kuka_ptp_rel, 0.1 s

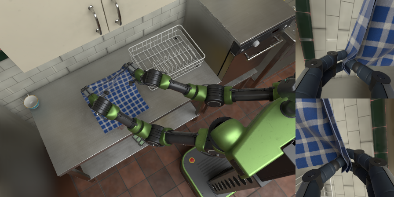R joints -50 59 55 -18 -80 36, 711 351 1180, 95 25 -21, 22 -3 97, 0, tips 0 -4 145, 12 7 147, -12 3 146. L joints 40 43 91 16 -103 -22, 698 619 1180, 95 17 -28, -27 -4 -96, 0, tips 0 8 145, 12 -4 147, -12 -4 146. Torso joints 608. Camera 12 596 2360, 36 -19 -91, -51 -86 -3

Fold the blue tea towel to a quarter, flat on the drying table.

R: PTP_REL {A1 0.98, A2 0.12, A3 -1.80, A4 1.20, A5 2.14, A6 -2.46}
L: PTP_REL {A1 -0.55, A2 0.35, A3 -2.03, A4 -0.55, A5 1.14, A6 -0.02}
